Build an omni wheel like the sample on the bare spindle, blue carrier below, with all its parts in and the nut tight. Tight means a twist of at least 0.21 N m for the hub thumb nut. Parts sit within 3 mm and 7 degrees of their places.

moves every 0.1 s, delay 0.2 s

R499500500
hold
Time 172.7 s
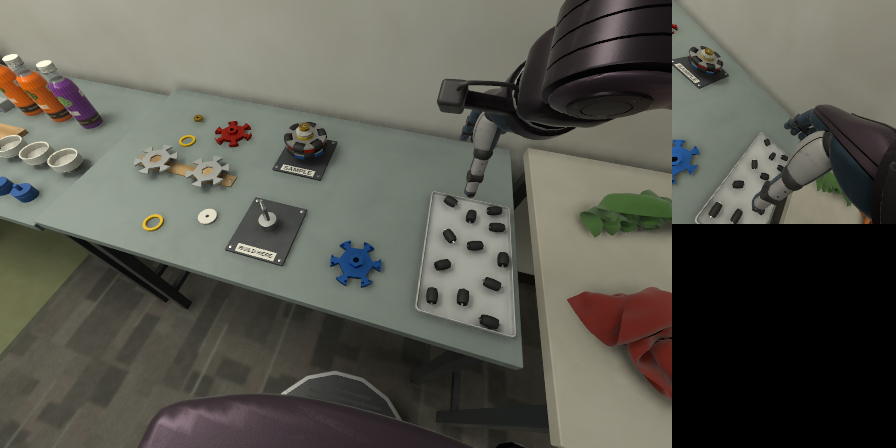C556 R543564316500600500522500597081t513490603i518589604m503590605r489590602l476588586e593502258 E513556

Ri501500500r500491501l500498501
Rm501500500r500464495l502480506
Ri502500500m502500500r502446473l505455497
Rr502456456l506448474
Rr502478462l504466460
hold
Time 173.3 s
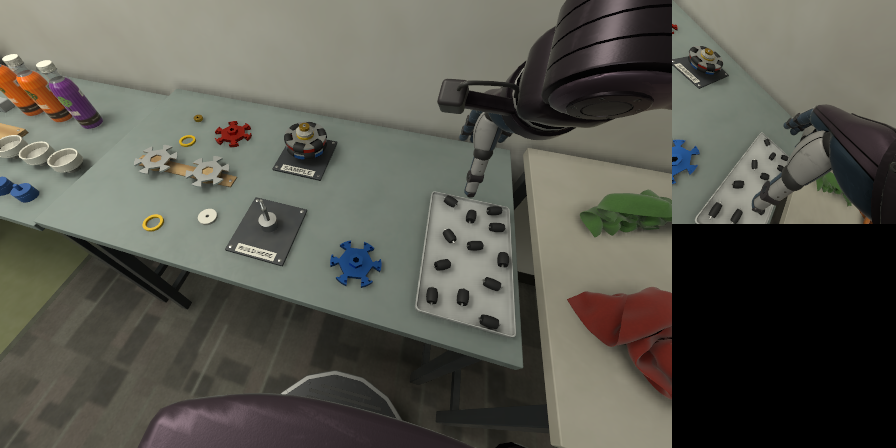C556 R543564316500600500522500597081t513490603i519589604m504590605r489555597l478567591e593502258 E513556

Rr500500495l500499487
Rr500501496l500500496
R498497500r500500498
R498490499r500500498l500501498e500491499
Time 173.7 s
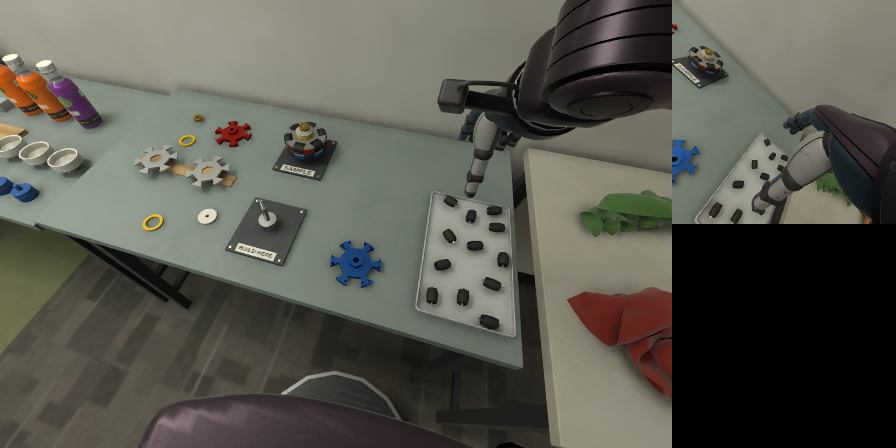C556 R543564316500600500522500597081t513489603i520589604m505590605r491533559l482533552e593502258 E513556

R499482499r500500498e500483499
R499475500r500500499e501478498
R499475500e501479498
R499477500e501479499
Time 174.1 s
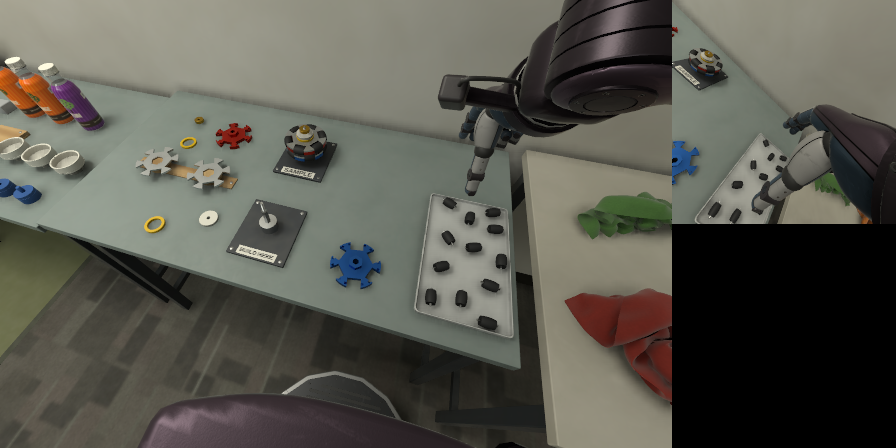C556 R543563316500600500522500597081t513489603i520589604m505590605r491533556l482533551e593502257 E513556

R499478500e500479500
R499480500e500479500
R498485500e500481502
R498493499e501488503
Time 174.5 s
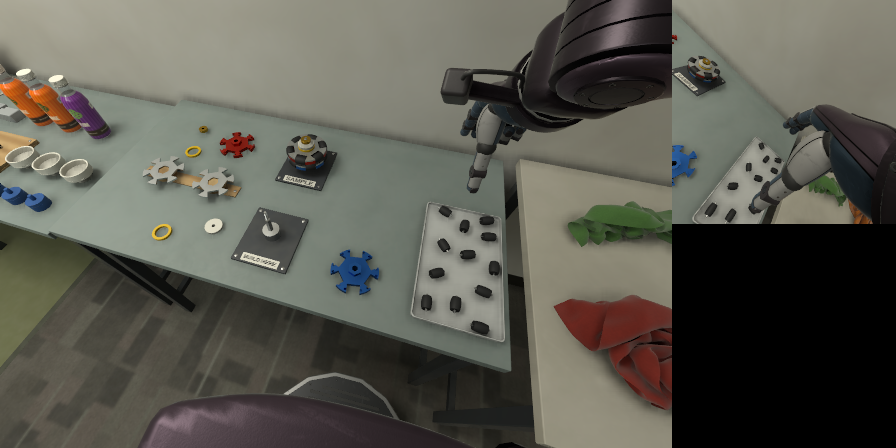C556 R543562316500600500522500597081t513489603i520589604m505590605r491533556l482533550e593502257 E513556

hold
R499500500
hold
hold
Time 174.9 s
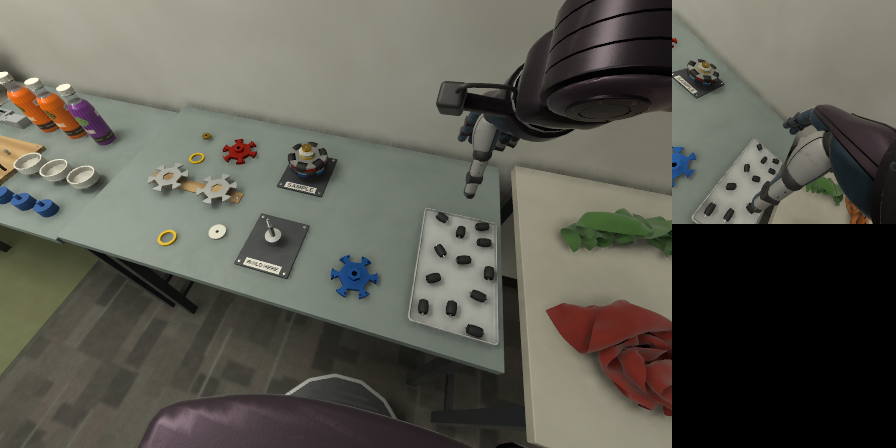C556 R543565316500600500522500597081t513489603i520589604m505590605r491533556l482533550e593502258 E513556

E498500
E482498
E453494
E418489
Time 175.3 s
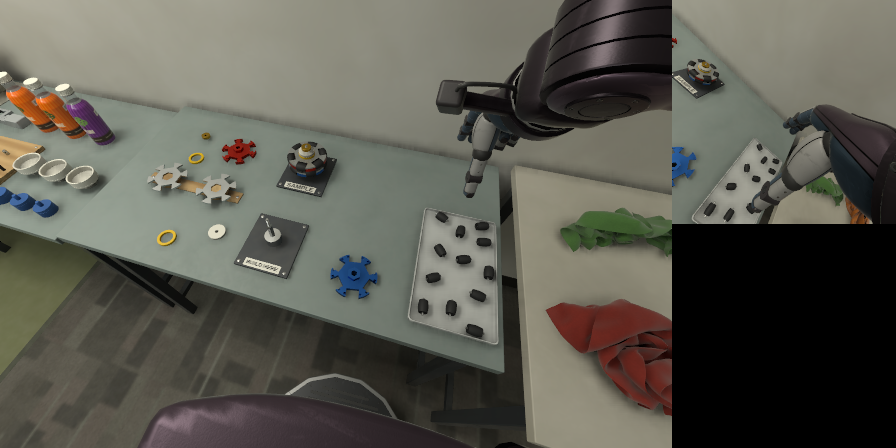C556 R541564317500600500521500598081t513489603i520589604m505590605r491533556l482533550e593502259 E512556

E390485
E377483
E381484
E403487
